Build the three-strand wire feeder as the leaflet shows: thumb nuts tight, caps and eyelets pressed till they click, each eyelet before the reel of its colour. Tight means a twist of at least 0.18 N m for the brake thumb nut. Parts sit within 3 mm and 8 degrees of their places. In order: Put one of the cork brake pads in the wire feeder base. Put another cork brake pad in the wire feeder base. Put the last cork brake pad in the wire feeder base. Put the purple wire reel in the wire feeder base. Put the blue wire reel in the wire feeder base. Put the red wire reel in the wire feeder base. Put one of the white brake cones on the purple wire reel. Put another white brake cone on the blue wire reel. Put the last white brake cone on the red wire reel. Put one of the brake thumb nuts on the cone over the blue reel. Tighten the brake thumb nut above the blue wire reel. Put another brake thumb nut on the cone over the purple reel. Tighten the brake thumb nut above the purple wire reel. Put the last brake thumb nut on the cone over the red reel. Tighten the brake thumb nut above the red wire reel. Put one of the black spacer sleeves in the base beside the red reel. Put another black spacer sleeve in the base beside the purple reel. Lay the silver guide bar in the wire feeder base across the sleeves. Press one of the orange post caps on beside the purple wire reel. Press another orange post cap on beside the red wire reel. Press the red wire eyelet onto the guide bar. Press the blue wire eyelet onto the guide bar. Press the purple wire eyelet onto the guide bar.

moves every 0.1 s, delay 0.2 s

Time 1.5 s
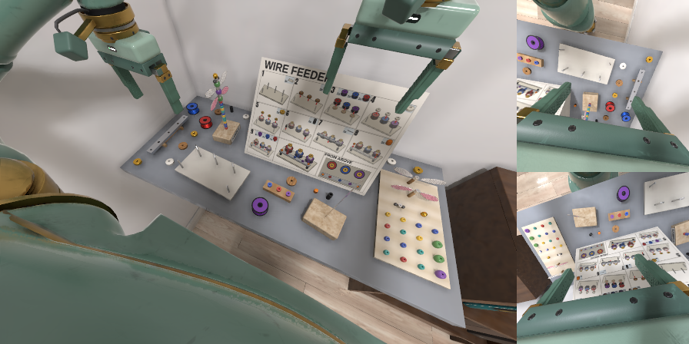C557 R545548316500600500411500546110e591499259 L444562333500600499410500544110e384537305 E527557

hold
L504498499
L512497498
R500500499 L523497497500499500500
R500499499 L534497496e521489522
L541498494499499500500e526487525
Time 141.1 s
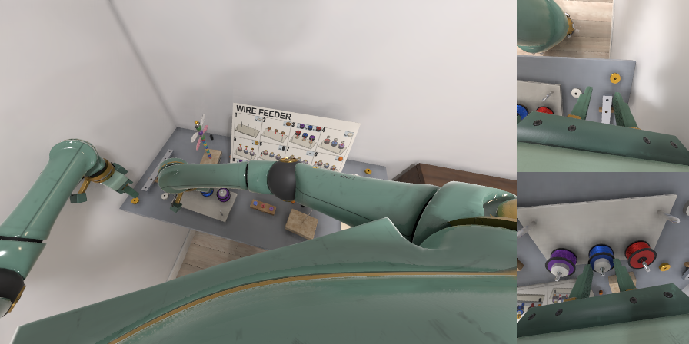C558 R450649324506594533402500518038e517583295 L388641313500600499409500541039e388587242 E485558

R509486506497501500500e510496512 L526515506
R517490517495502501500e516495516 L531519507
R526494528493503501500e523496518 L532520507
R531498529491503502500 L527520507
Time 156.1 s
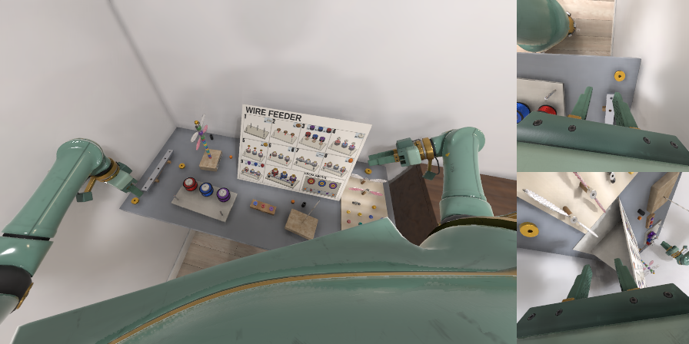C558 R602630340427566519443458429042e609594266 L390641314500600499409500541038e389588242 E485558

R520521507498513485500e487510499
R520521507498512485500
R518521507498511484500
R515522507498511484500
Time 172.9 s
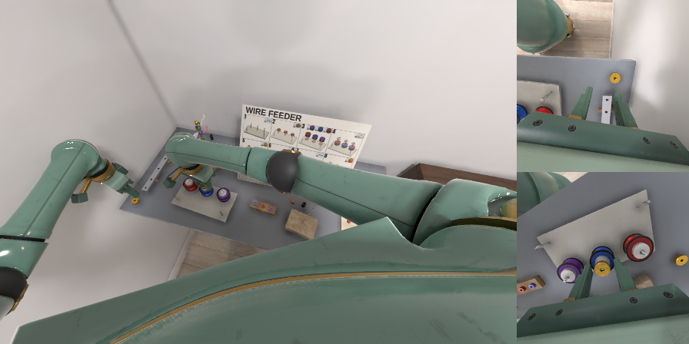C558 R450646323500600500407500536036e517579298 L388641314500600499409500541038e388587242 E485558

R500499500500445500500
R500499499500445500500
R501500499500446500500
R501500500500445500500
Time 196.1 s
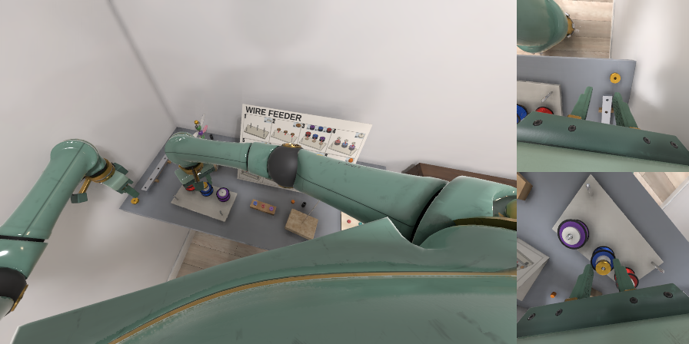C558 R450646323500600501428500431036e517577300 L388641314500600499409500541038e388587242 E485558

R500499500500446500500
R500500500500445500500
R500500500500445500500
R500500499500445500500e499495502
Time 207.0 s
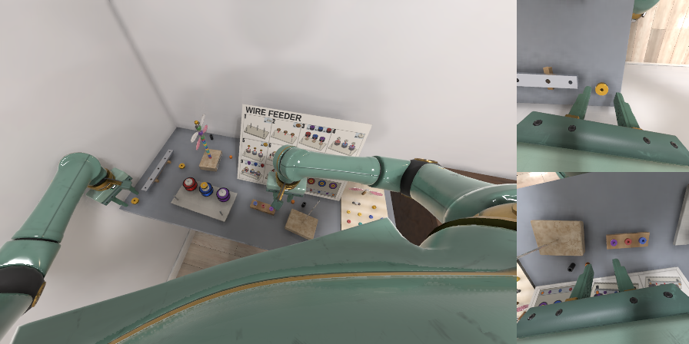C558 R521641308501600500402500519036e593587297 L381654314501600500462500408042e392591242 E485558

hold
L500499500
hold
hold
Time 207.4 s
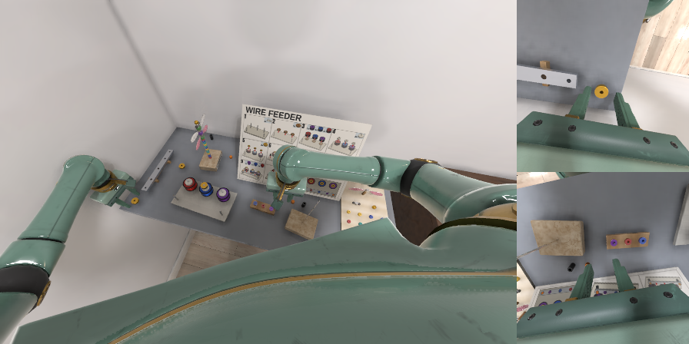C558 R521641308501600500402500519036e593587297 L381656314500600500471500404042e393592243 E485558

L500505500
L500510501501500499500
L500510501
L500507500500500500500
L500504500
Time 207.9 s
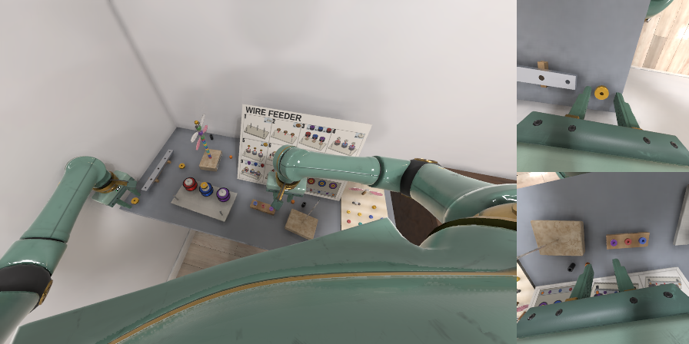C558 R521641308501600500402500519036e593587297 L381658314501600500471500404042e394592243 E485558

L500502500
hold
hold
L501500500500500500460
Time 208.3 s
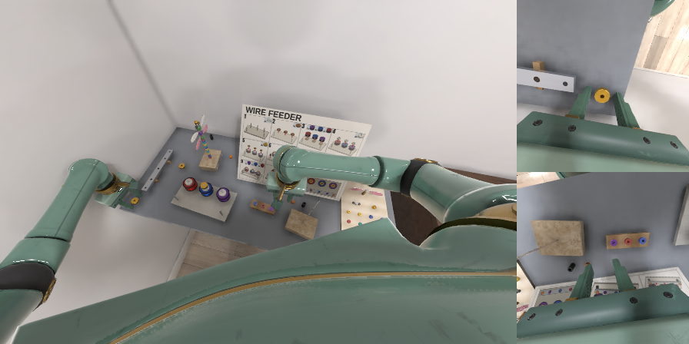C558 R521641308501600500402500519036e593587297 L381660314501600500471500404042e394592244 E485558

L500500499500500500460
L500499499500500500463
L500499500
L500498500
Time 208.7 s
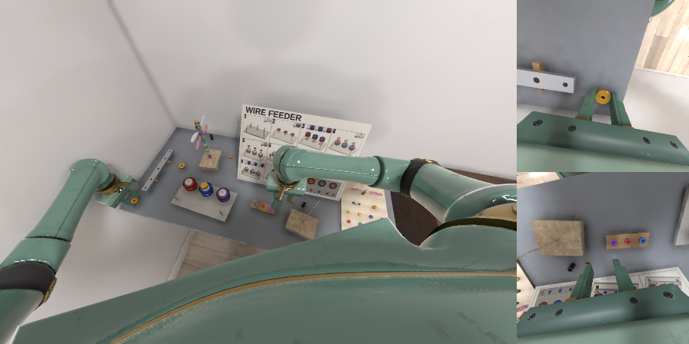C558 R521641308501600500402500519036e593587297 L381660314501600500471500404024e394592244 E485558

L501493500500501500500
L504486499500502500500
L515480499500504500500
L527477499500506500500
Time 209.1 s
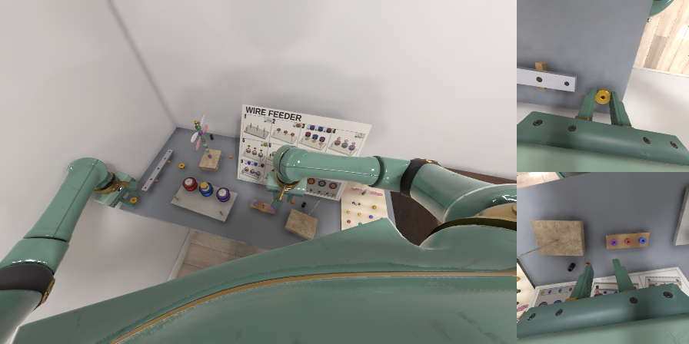C558 R521641308501600500402500519036e593587297 L381658314501600500470500405024e394592244 E485558

L539475499500508500500
L546474499499509500500
L551476499499509499500
L553480500499509499500e511506507
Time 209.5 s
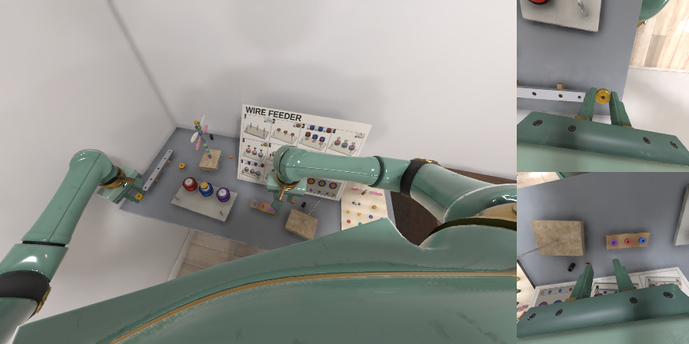C558 R521641308501600500402500519036e593587297 L394648314500600501461501408024e393593241 E485558

L554485501499510499500e515507511
L555489502500510500500e518507514
L555495503500509500500
L555499504500508499500
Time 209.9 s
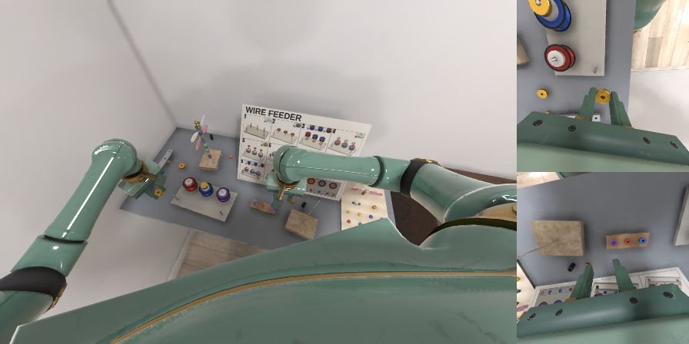C558 R521641308501600500402501519036e593587297 L417640314500600500448500415024e397595243 E485558

L555499505500508499500
L556498504500508500500
L554497504500508500500e531505518
L552497504500507500500
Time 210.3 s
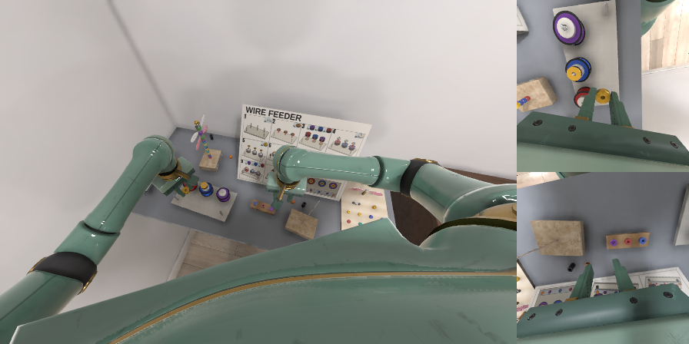C558 R521641308501600500402501519036e593587297 L441640315500600500438500422024e407598250 E485558

R500500499 L546499504500506499500
L538502503500506499500
L525505501500505500500
L514505501501503500500
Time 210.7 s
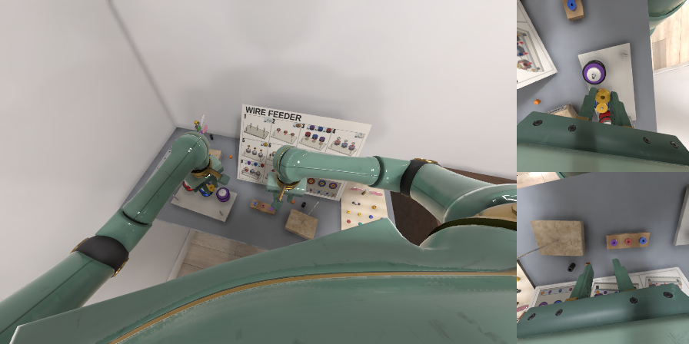C558 R521641308501600500402500519036e592587297 L462639317501600500430500429024e420599258 E485558

L506503500501502499500
hold
L500500499500500500500
L500500500
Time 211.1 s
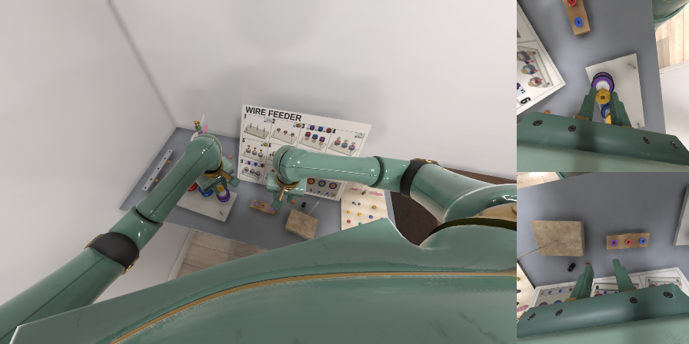C558 R521641308501600500402500519036e593587297 L468641317501600500427501432024e425600260 E485558

hold
hold
L500501499
L500502499
L500503500
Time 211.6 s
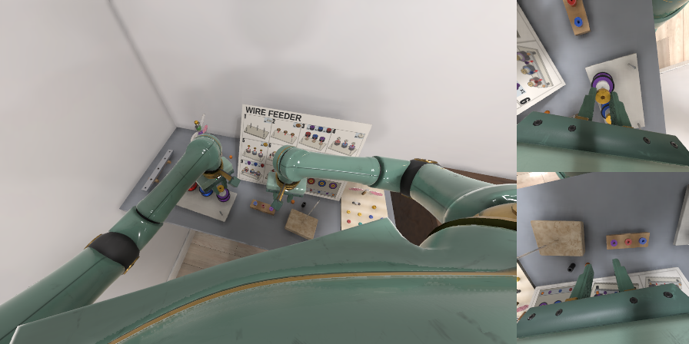C558 R521641308501600500402500519036e593587297 L468641317501600500427501432024e425600260 E485558

L500503500
L501503499
L501502499
hold
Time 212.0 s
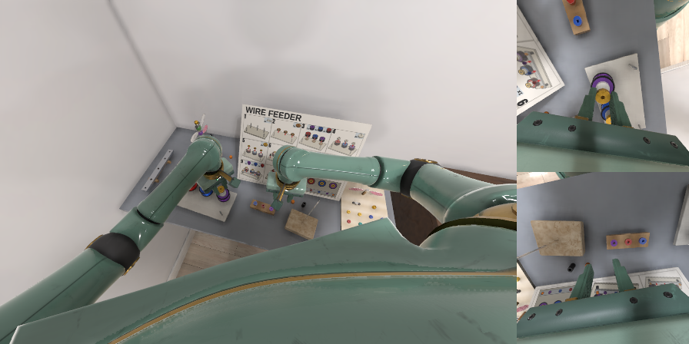C558 R521641308501600500402500519036e593587297 L468643317501600500427500432024e425600260 E485558

L500500500
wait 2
L500502499
L499504500
L499505500
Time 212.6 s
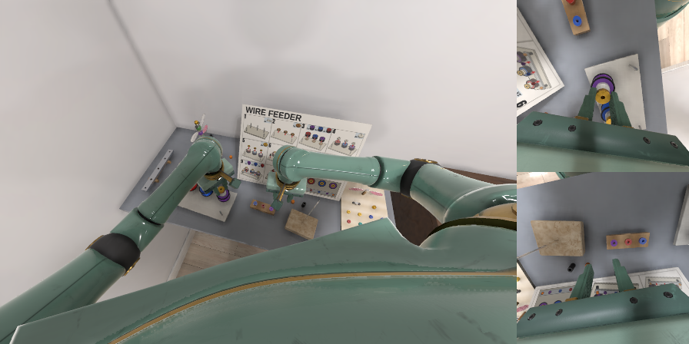C558 R521641308501600500402500519036e593587297 L468643317501600500427501432024e426600259 E485558

L500503499
L500501499
hold
hold
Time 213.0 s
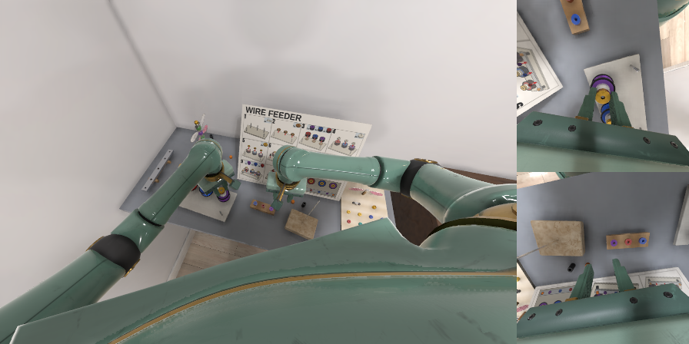C558 R521641308501600500402500519036e593587297 L468645317501600500427501432024e426601259 E485558

L500500500500521500500
L500500500500543500500
L500500499500551500500
L500500499500551501500
L500500499500551501500
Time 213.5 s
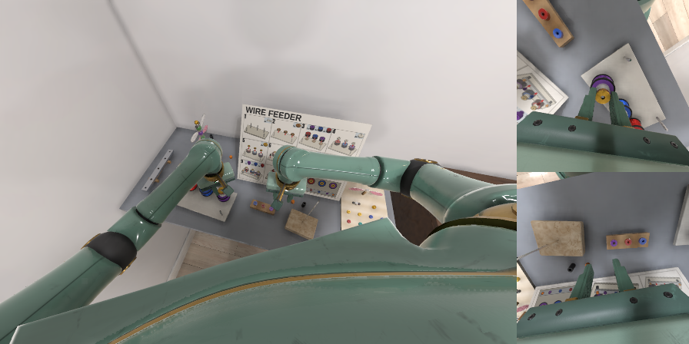C558 R521641308501600500402500519036e593587297 L468645317501600500406501467024e424599260 E485558

L500500499500551500500e496497503
L500500499500551500500
L501500499500551500500
L501500499500551500500
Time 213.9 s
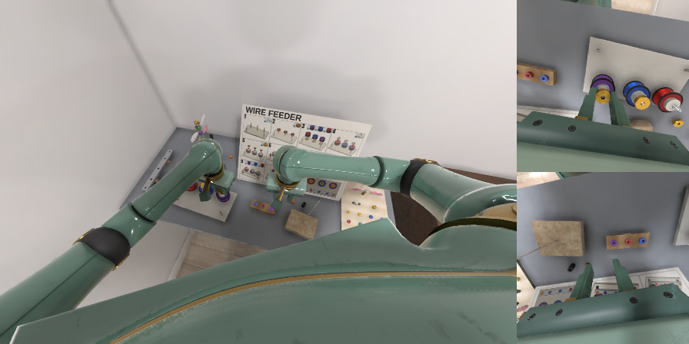C558 R521641308501600500402500519036e593587297 L467645317500600500409500542024e421597262 E485558

L501500499500551500500
L501500499500551501500
L501500499500551500500
L501499499500551500500
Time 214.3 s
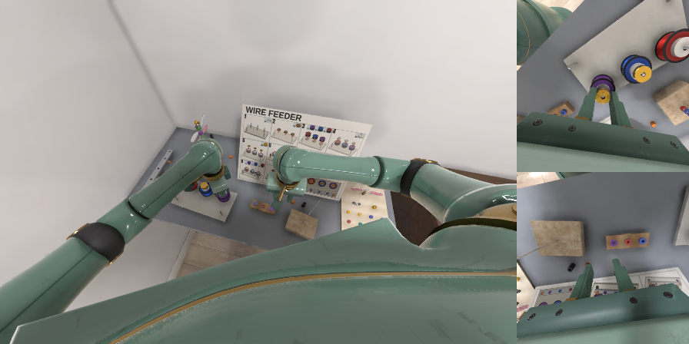C558 R521641308501600500402500519036e593587297 L467645317500600500464500593024e419595263 E485558

L501499499500551500500e499498501
L501499499500551500500
L501499499500551500500
L501499499500551500500
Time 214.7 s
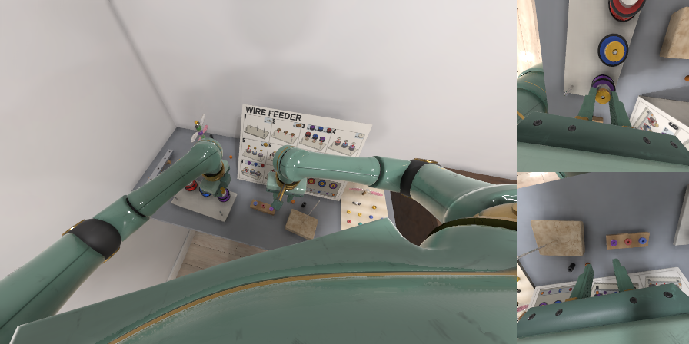C558 R521641308501600500402500519036e593587297 L466645317499600500540500592024e418593265 E485558

L501499499500551500500
L501499499500551500500
L501499499500552500500
L501499499500552500500e499499501
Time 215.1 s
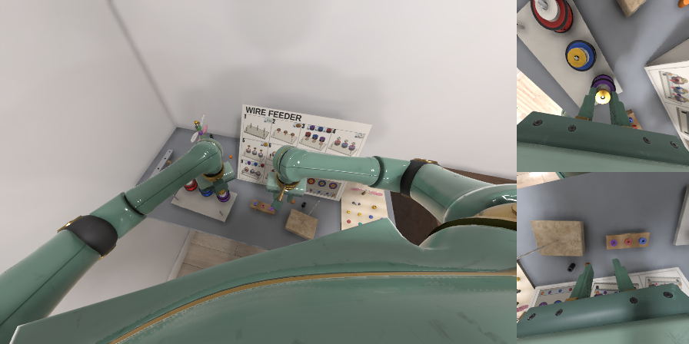C558 R521641308501600500402500519036e593587297 L467645318499600501592500538024e416591266 E485558

L501499498500551500500
L500499498500551500500
L500500498500551500500
L500500498500551500500
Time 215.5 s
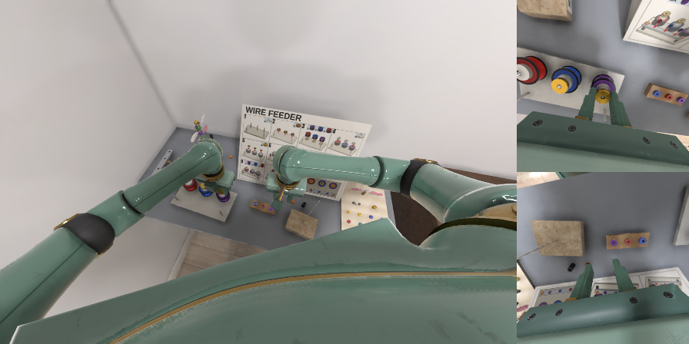C558 R521641308501600500402500519036e593587297 L467645318500600501593500463024e415590267 E485558

L501500498500547500515
L501500498500530500512
hold
L499499500
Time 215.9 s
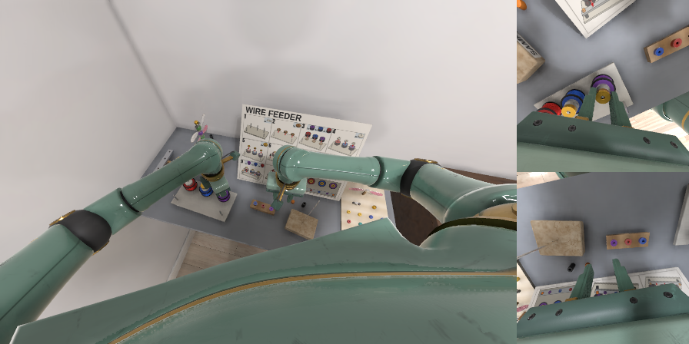C558 R521641308501600500402500519036e593587297 L468645318501600501546500411038e414589268 E485558

L499499501500496500500
L500499500500479500500e503503498
L501499500500459500500
L501500500500450500500
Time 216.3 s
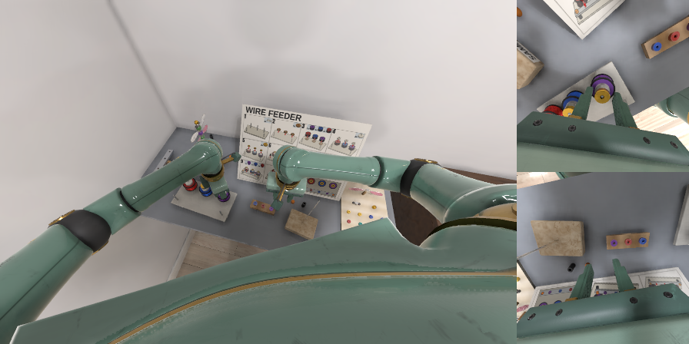C558 R521641308501600500402500519036e593587297 L468645318501600501548500412036e414589268 E485558

L500500500500449500500
L500500500500449500500
L500499499500449500500
L500499499500449500500e504505497
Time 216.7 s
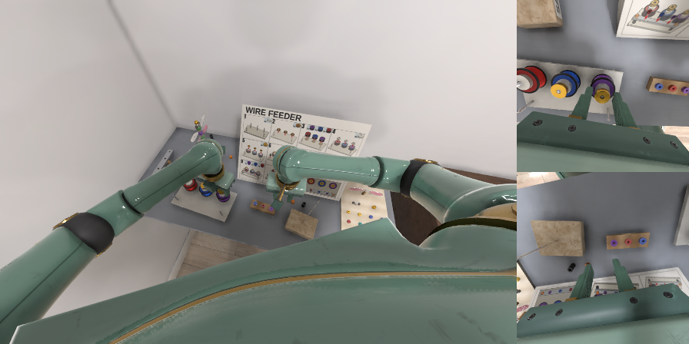C558 R521642308501600500402500519036e593587297 L467646318500600501595500468036e415590267 E485558

L500499500500449500500
L500500500500449500500
L500500500500448500500
L500500499499449500500
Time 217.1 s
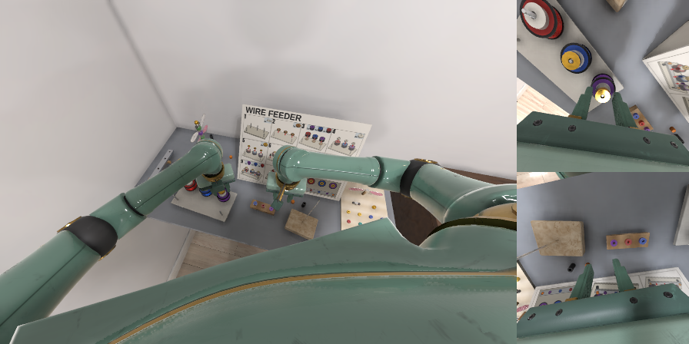C558 R521642308501600500402500519036e593587297 L467645318500600501590500543036e416592266 E485558

L500500499499449500500
L500500500500449500500e505506496
L500500500500449500500
L500499500500449500500
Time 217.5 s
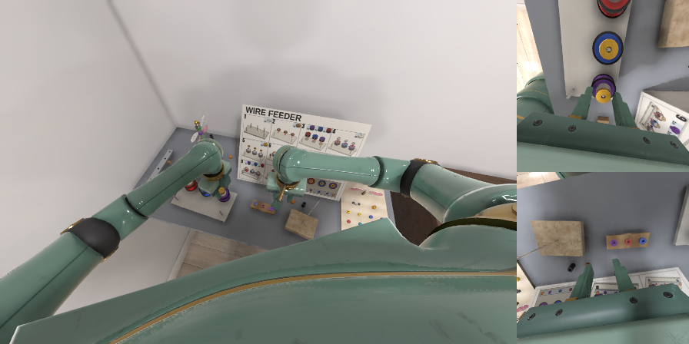C558 R521642308501600500402500519036e593587297 L467645317500600500534500594036e417593265 E485558

L500499500500449500500
L501500499500449500500
L501500499500449500500
L500499500500449500500e507506495
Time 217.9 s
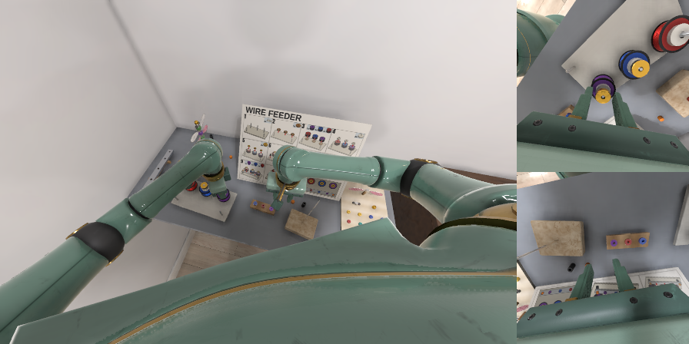C558 R521641308501600500402500519036e593587297 L467645317500600500468500595036e419595264 E485558

L499500500500449500500
L500500499500448500500
L500500499500449500500
L500499500500449500500
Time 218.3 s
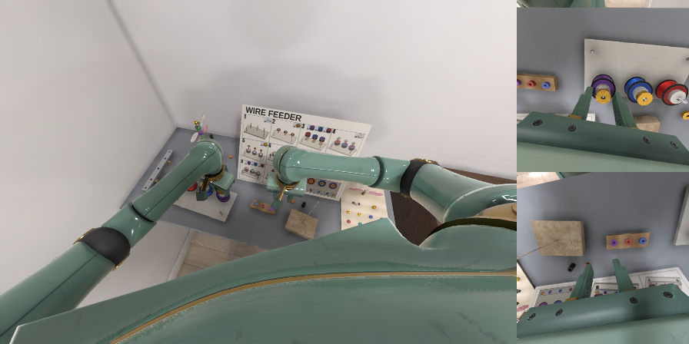C558 R521642308501600500402500519036e593587297 L467646317500600500407500536036e421597262 E485558

L500499500500449500500
L500500500500448500500
L500500500500448500500
L501500499500449500500
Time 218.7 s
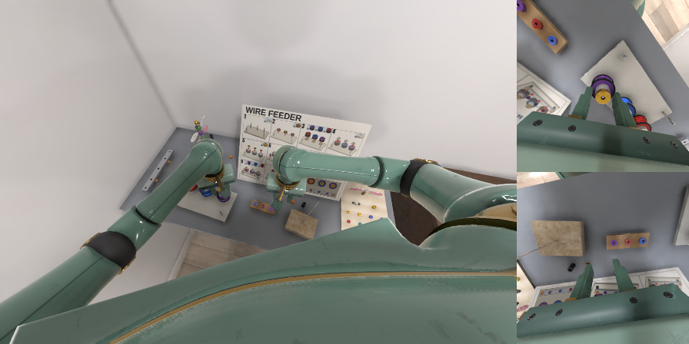C558 R521642308501600500402500519036e593587297 L468645317500600500408500460036e424599260 E485558

L500500499500453500500
L500499499500471500500
L500499499500489500500
hold
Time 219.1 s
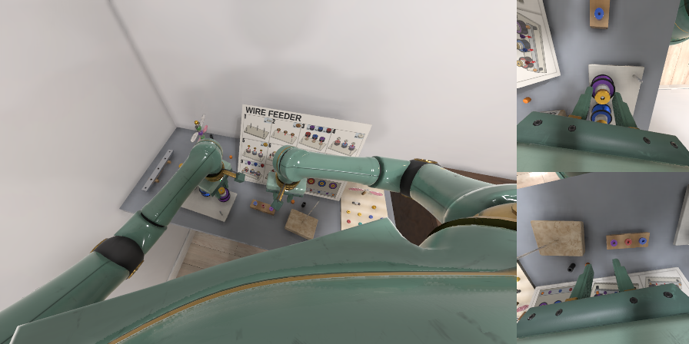C558 R521642308501600500402500519036e593587297 L468646317501600500457500410036e427601258 E485558

L500500500500500500464
hold
hold
hold
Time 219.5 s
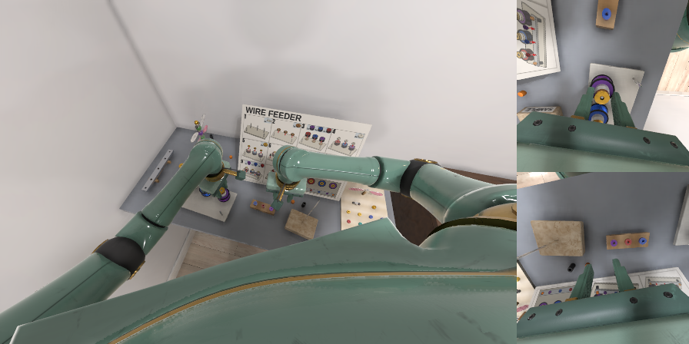C558 R521642308501600500402500519036e593587297 L468646317501600500461500408024e428602258 E485558

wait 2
L500499500501522500500
L500499500501544500500
L500499500500551500500
L500499500500551500500e494496504
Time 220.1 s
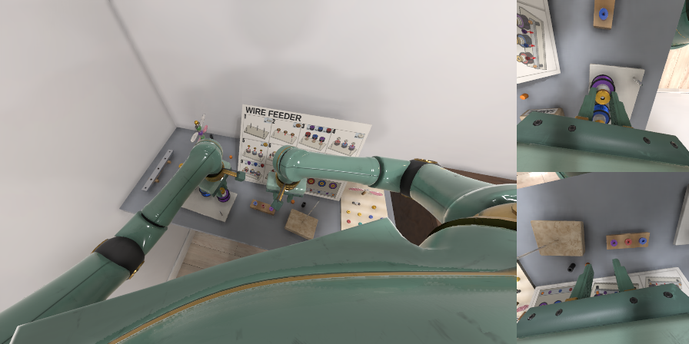C558 R521642308501600500402500519036e593587297 L468646317501600500449500414024e427601258 E485558

L500499501500551500500
L500499501500551500500
L500499501500551500500
L501500501500551500500
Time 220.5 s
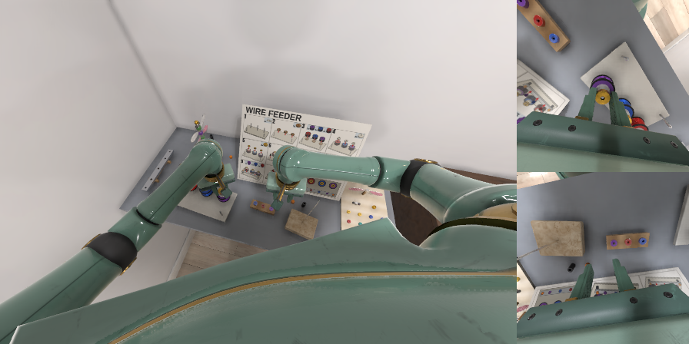C558 R521641308501600500402500519036e593587297 L468646317500600499403500474024e424599260 E485558

L501500501501552500500
L501499501501552500500
L502499501500551500500
L502499501500551500500
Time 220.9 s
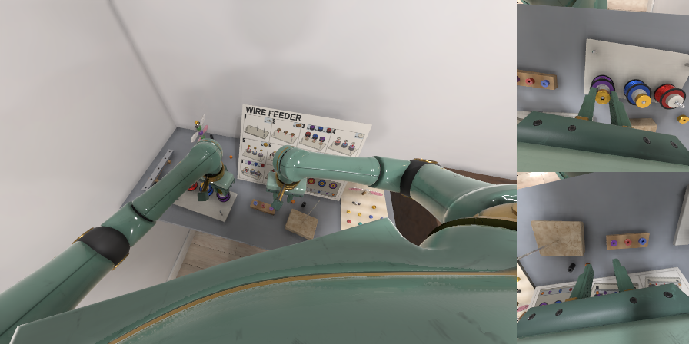C558 R521641308501600500402500519036e593587297 L467646317500600499413500549024e421597262 E485558

L502499500500551500500e498498502
L502499500500551500500
L502499500501551500500
L502499500500552499500
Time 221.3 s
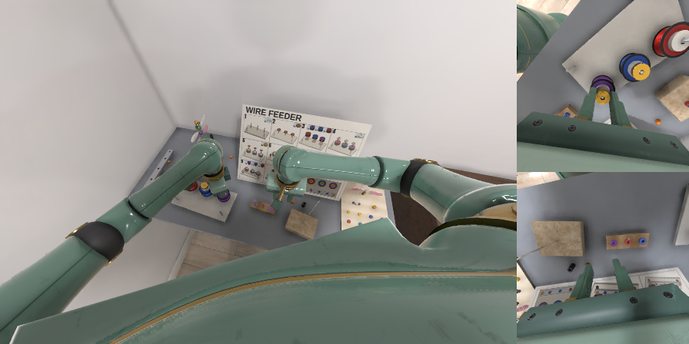C558 R521641308501600500402500519036e593587297 L466645317499600499472500596024e419595264 E485558

L502499500500552499500
L502499499500551500500
L502499499500551500500
L502499499500552499500
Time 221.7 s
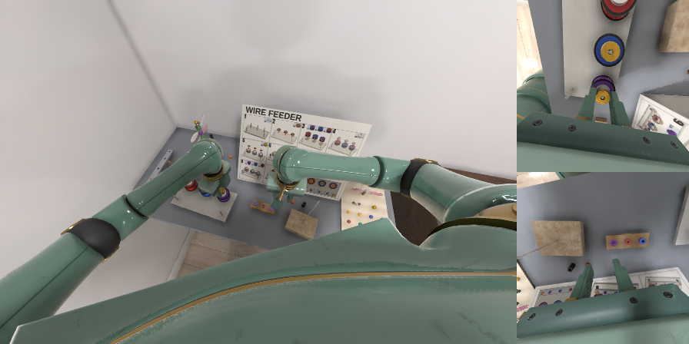C558 R521641308501600500402500519036e593587297 L466645318499600500548500588024e417593265 E485558

L502499498500552499500e499499501
L502499498500551500500
L502499498500551500500
L501499498500552500500
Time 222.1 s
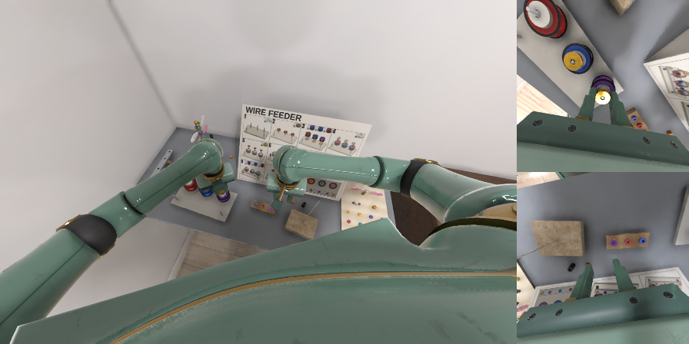C558 R521641308501600500402500519036e593587297 L467645318499600501596500529024e416591266 E485558

L501499498500551500500
L501499498500551500500
L501499498500552500500e500498501
L500498498500548500514
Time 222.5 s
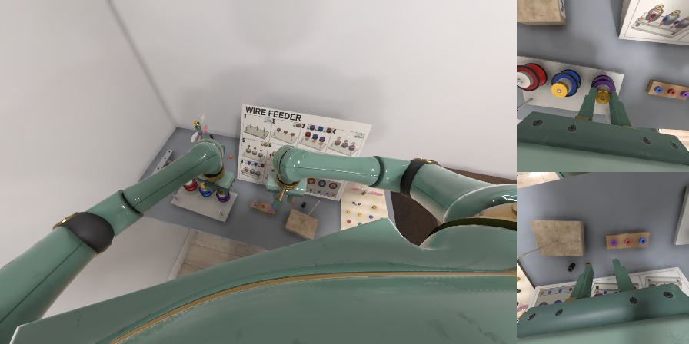C558 R521641308501600500402500519036e593587297 L467645318500600501589501454024e415590267 E485558

L500498498500530500512
hold
hold
L500500500499496500500
